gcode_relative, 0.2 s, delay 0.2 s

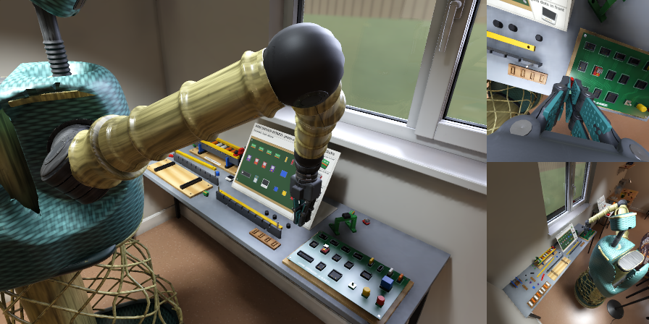R 642 -228 872, -1 0 -100, 38 -92 0, 5. Base. Camera 166 -936 1515, 32 82 -47, 93 -37 -1

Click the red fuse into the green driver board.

G91 G1 X29.7 Y-35.1 Z-0.2 A0.0 B0.0 C0.0 S0.4
